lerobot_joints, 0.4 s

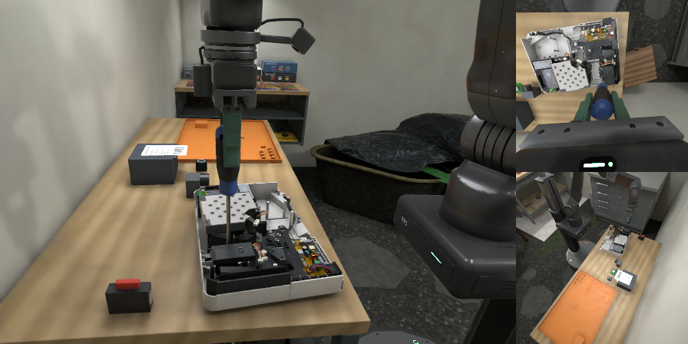R joints -20 34 74 0 73 -167, 575 123 228, 0 0 -100, -13 99 0, 33. Torso joints 490. Camera 566 523 379, -7 -91 -41, -100 6 5
{"j1.pos": -20.3, "j2.pos": 33.6, "j3.pos": 73.6, "j4.pos": 0.2, "j5.pos": 73.0, "j6.pos": -167.4, "grip.pos": 30, "t1.pos": 489.6}

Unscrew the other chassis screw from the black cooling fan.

{"j1.pos": -20.3, "j2.pos": 34.3, "j3.pos": 72.6, "j4.pos": -0.1, "j5.pos": 73.8, "j6.pos": -167.3, "grip.pos": 0, "t1.pos": 489.4}
